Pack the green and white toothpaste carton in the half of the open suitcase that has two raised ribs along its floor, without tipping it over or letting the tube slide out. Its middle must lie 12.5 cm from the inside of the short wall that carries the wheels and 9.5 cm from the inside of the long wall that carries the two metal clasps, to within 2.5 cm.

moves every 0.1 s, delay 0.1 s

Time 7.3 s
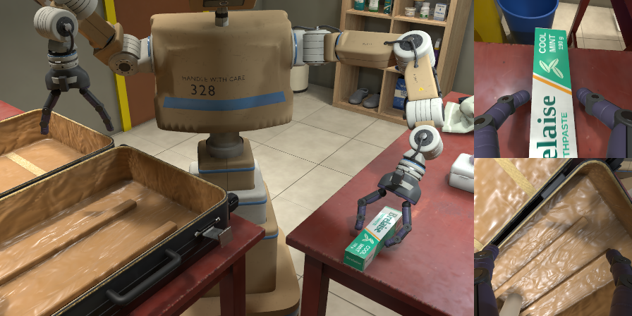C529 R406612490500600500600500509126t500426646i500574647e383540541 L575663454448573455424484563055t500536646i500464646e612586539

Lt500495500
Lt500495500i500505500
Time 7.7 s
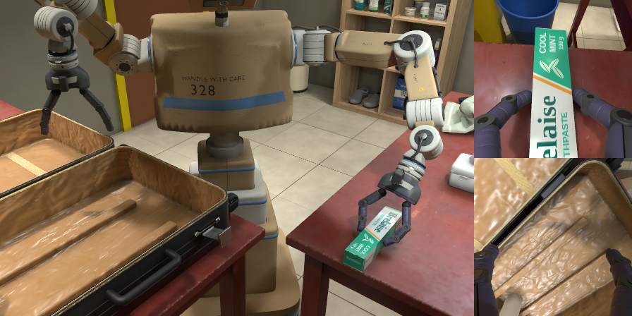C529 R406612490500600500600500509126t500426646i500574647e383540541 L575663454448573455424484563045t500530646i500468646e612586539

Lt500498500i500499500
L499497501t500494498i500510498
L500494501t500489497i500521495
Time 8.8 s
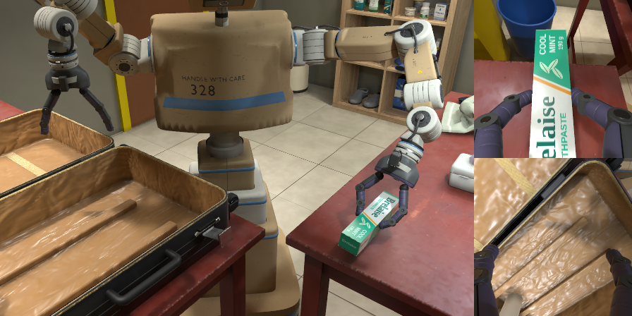C529 R405612490500600500600500509126t500426646i500574647e383540541 L572652454448573455424485563038t500526646i500471646e612579541

hold
hold
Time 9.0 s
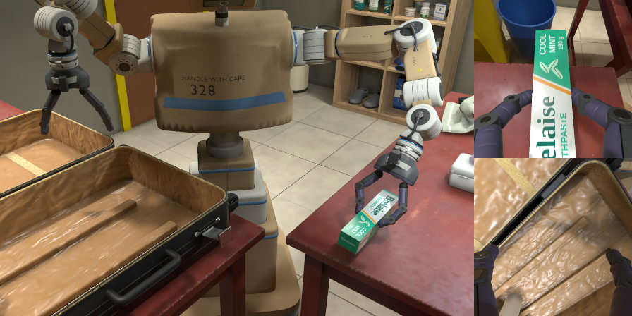C529 R406612490500600500600500509126t500426646i500574647e383540541 L571651454448573455424484563038t500526646i500471646e612579541

hold
hold
Le500506498
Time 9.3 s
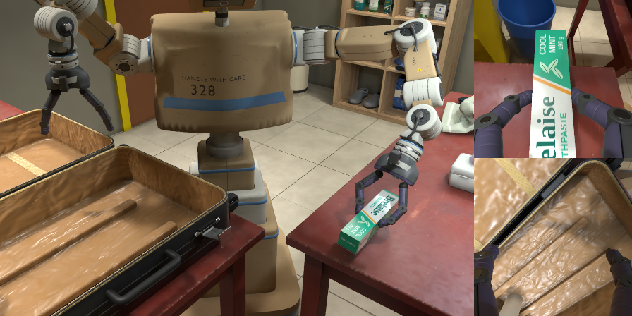C529 R406612490500600500600500509126t500426646i500574647e383540541 L571651454448573455424484563038t500526646i500471646e612579541

L496495501
L490491501
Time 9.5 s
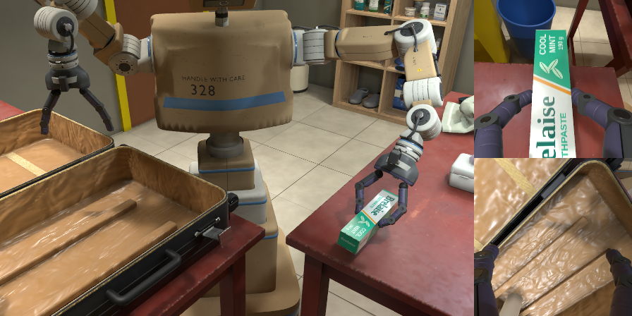C529 R406612490500600500600500509126t500426646i500574647e383540541 L571651454448573455424484563038t500526646i500471646e612580541

L479484500
L467475499
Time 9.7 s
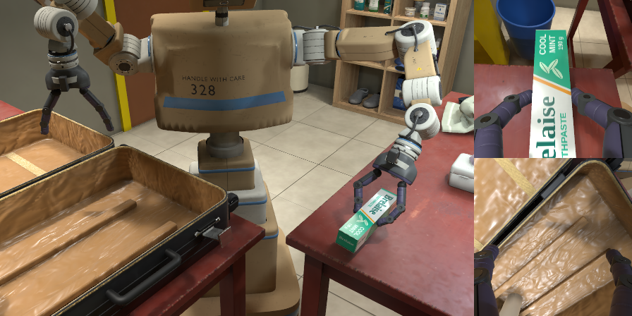C529 R406612490500600500600500509126t500426646i500574647e383540541 L569650454448573455424484563038t500526646i500471646e612579541

L458471499
L454471499
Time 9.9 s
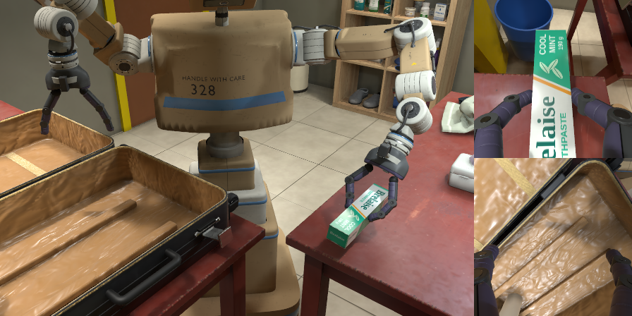C529 R406612490500600500600500509126t500426646i500574647e383540541 L563645454448573455424484563038t500526646i500471646e611577540

L451473498
L449475498
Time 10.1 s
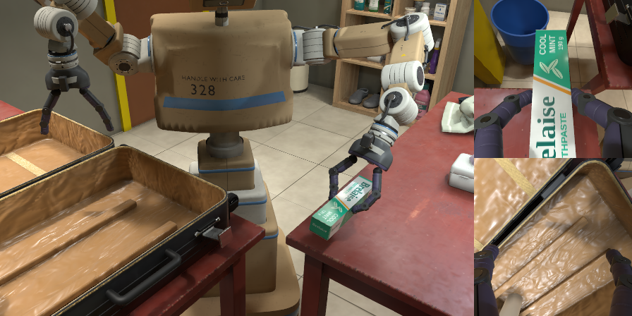C529 R405612490500600500600500509126t500426646i500574647e383540541 L553639453448573455424485563038t500526646i500471646e607573538

L448479498
L447482499
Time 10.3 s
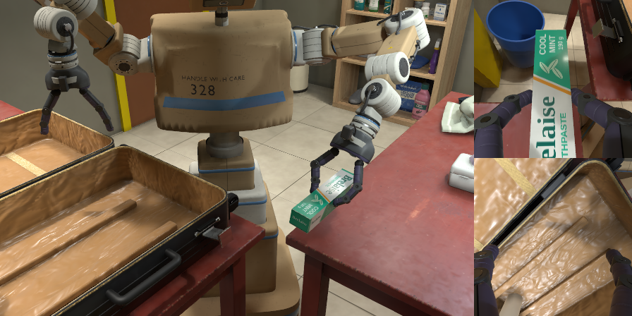C529 R405612490500600500600500509126t500426646i500574647e383540541 L542634452448573455424485563038t500526646i500471646e602570535

L445484498
L445487498
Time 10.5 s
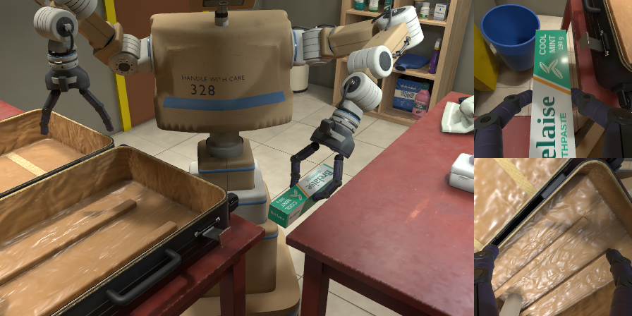C529 R405612490500600500600500509126t500426646i500574647e383540541 L531631452448573456424484563038t500526646i500471646e596568531

L445491498
L444494498
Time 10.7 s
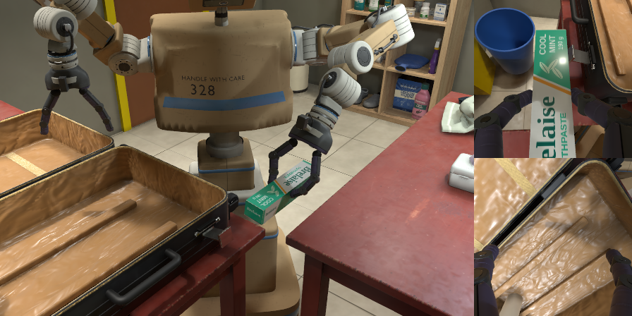C529 R405612490500600500600500509126t500426646i500574647e383540541 L519628451448573456424484563038t500526646i500471646e589566527

L445497499
L444498499
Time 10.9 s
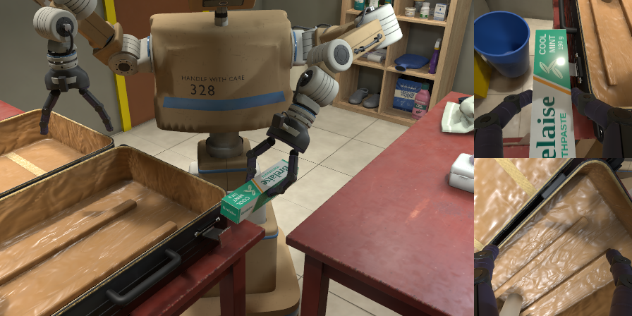C529 R405612490500600500600500509126t500426646i500574647e383540541 L507628450448573456424484563038t500526646i500471646e580566524

L446498498
L447497498
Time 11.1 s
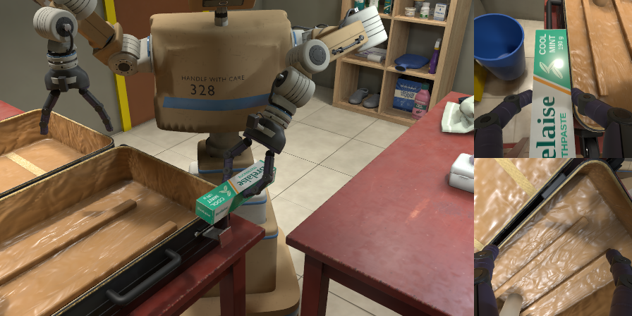C529 R405612490500600500600500509126t500426646i500574647e383540541 L495628450448573456424484563038t500526646i500471646e570566521

L447500499
L449504500
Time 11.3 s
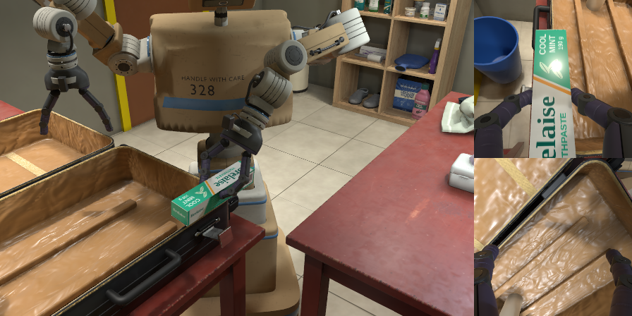C529 R405612490500600500600500509126t500426646i500574647e383540541 L483627449448573456424484563038t500526646i500471646e559567520

L455512502
L466522505498500500500
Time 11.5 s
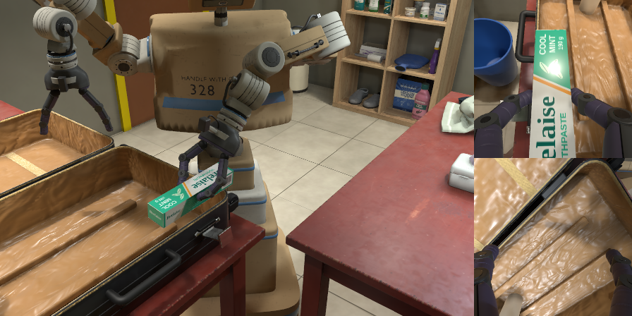C529 R405612490500600500600500509126t500426646i500574647e383540541 L472629449448574456424484563038t500526646i500471646e548569519

L478530507497500499500
L488533508497500498500
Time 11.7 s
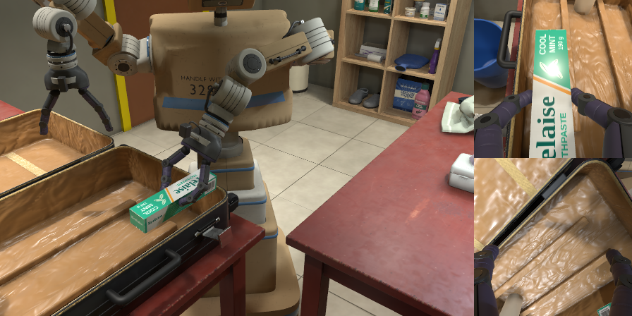C529 R405612490500600500600500509126t500426646i500574647e383540541 L464633450448573456424485563038t500526646i500471646e541573519

L493533509497500497500e491526496
L496529508497500498500e495525496
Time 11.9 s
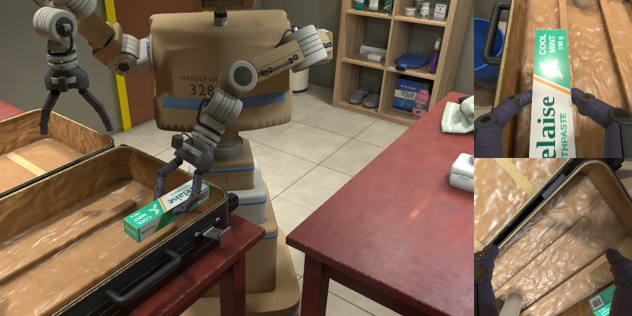C529 R405612490500600500600500509126t500426646i500574647e383540541 L460641451450573454424487563038t500526646i500471646e538577519

L498524507498499498500e496523497
L499519506
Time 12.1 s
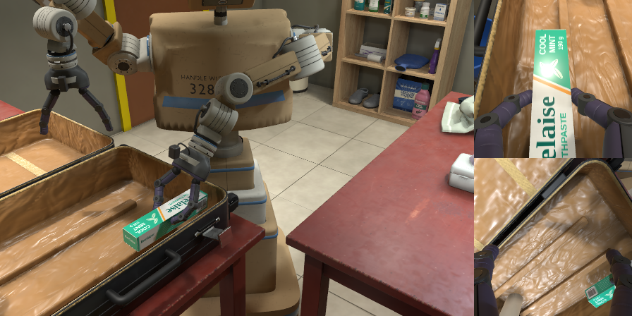C529 R405612490500600500600500509126t500426646i500574647e383540541 L459647452451573453424490564038t500526646i500471646e537582518

L500513504499500499500
L501508503
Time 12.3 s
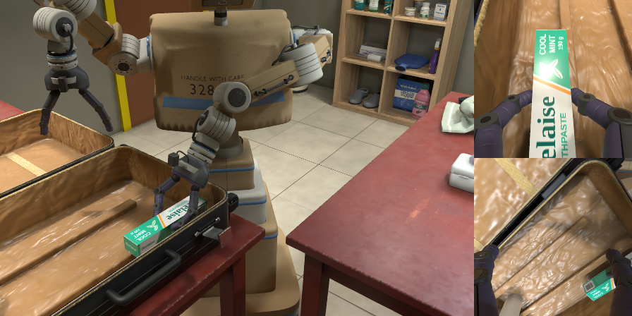C529 R405612490500600500600500509126t500426646i500574647e383540541 L459652454452574452423491563038t500526646i500471646e537586518

L501505503
L502501502
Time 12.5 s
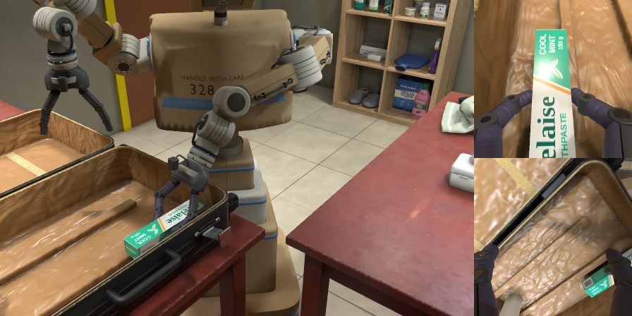C529 R405612490500600500600500509126t500426646i500574647e383540541 L458655454452574452423492564038t500526646i500471646e537587518

hold
hold
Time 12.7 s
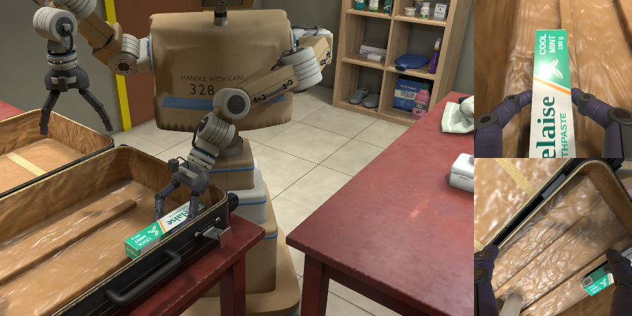C529 R405612490500600500600500509126t500426646i500574647e383540541 L458655454452574452423492564038t500526646i500471646e537588518

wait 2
L503497501
hold
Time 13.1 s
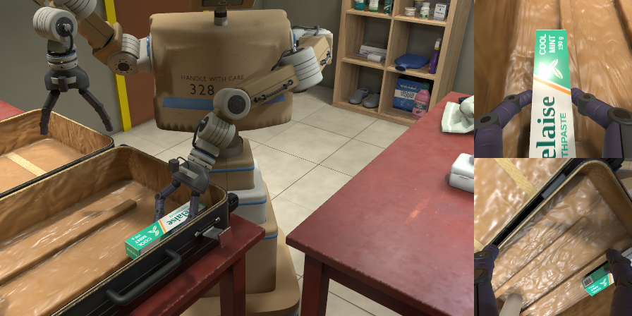C529 R405612490500600500600500509126t500426646i500574647e383540541 L459655454452574452423492564038t500526646i500471646e537588518

hold
hold
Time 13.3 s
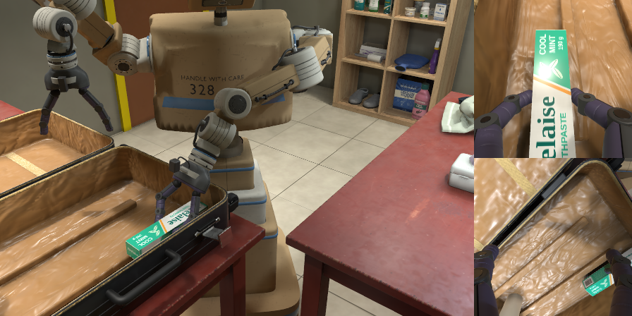C529 R405612490500600500600500509126t500426646i500574647e383540541 L459655454452574452423492564038t500526646i500471646e537588517

L501499502
L502500502
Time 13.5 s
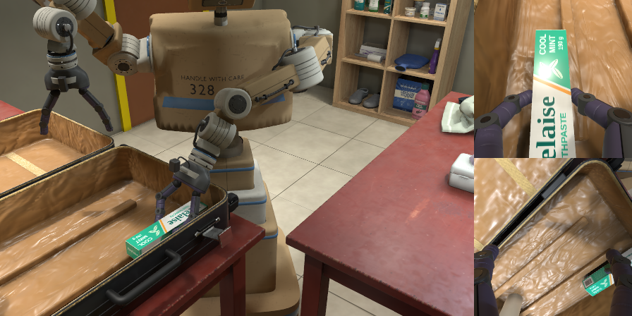C529 R405612490500600500600500509126t500426646i500574647e383540541 L459655454452574452423492564038t500526646i500471646e537588517

L502501501
L502502500
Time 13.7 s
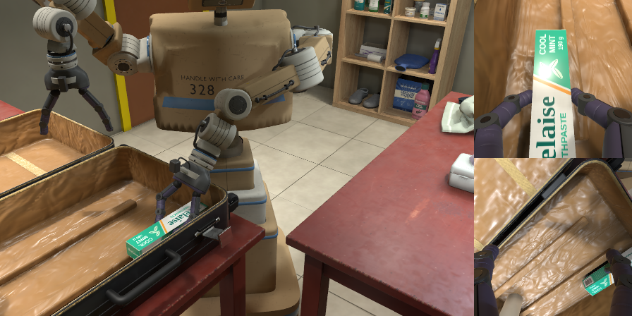C529 R405612490500600500600500509126t500426646i500574647e383540541 L459656454452574452423492564038t500526646i500471646e537588517

L502502501
L502502501
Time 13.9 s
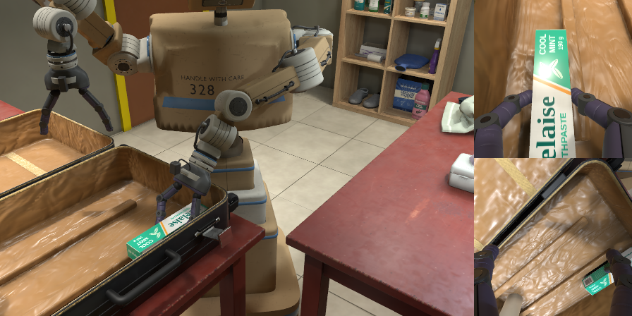C529 R405612490500600500600500509126t500426646i500574647e383540541 L459657454452574452423492564038t500526646i500471646e537588517

L502503501
L501504502
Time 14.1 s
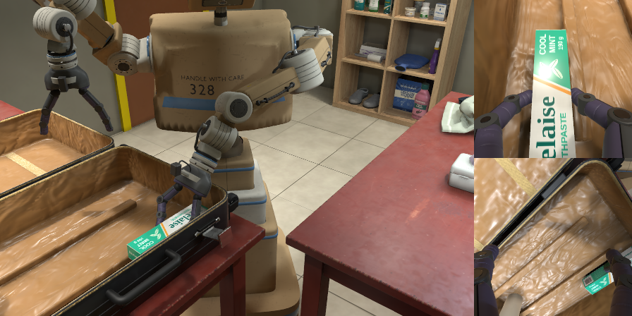C529 R405612490500600500600500509126t500426646i500574647e383540541 L460658453452574452423492564038t500526646i500471646e538589517

L501504502
L501503502
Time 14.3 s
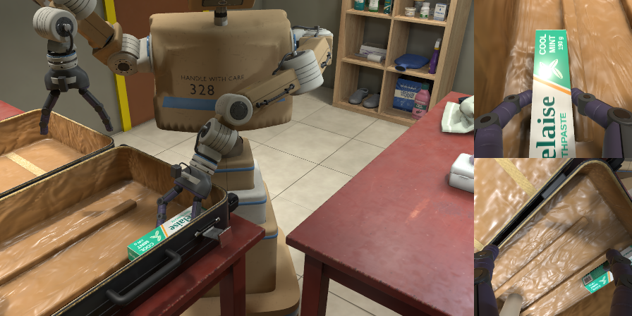C529 R405612490500600500600500509126t500426646i500574647e383540541 L459659454452574452423492564038t500526646i500471646e537590517

L501503501
L501503501
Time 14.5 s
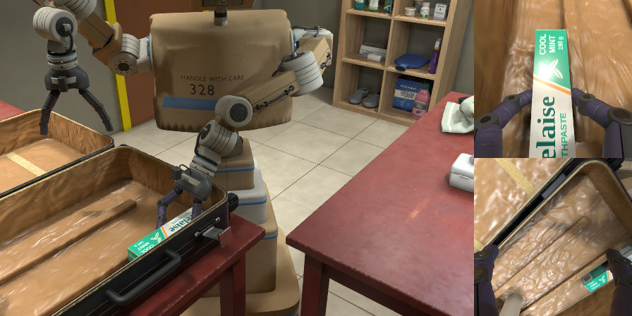C529 R405612490500600500600500509126t500426646i500574647e383540541 L459660454452574452423492564038t500526646i500471646e537590517

L501504502
L501504502
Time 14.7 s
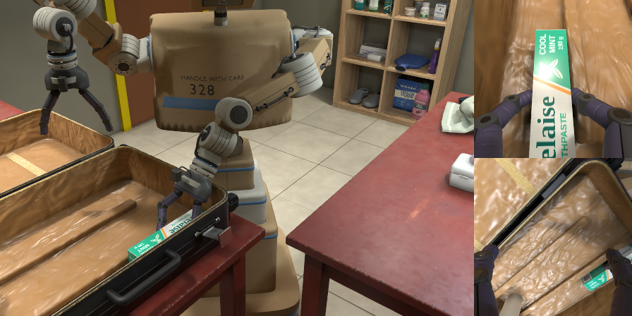C529 R405612490500600500600500509126t500426646i500574647e383540541 L459661453452574452423492564038t500526646i500471646e537591517

L501498502
hold
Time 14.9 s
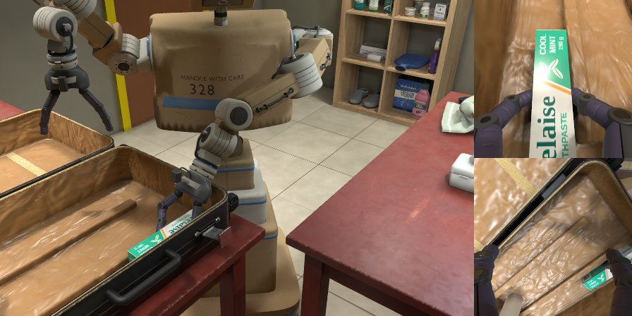C529 R405612490500600500600500509126t500426646i500574647e383540541 L459662454452573451423492564038t500526646i500472646e537592517

L501498501
hold
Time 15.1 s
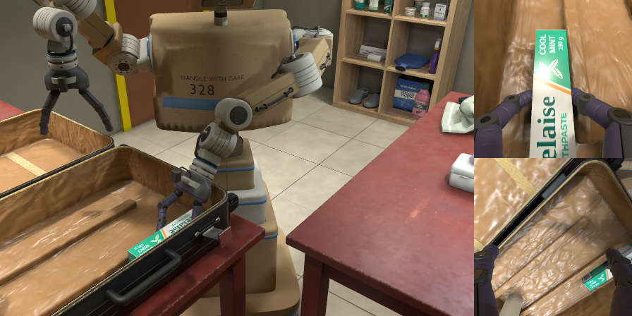C529 R405612490500600500600500509126t500426646i500574647e383540541 L459661454452574452423492564038t500526646i500472646e537592517

hold
hold
Lt500485495i500522493
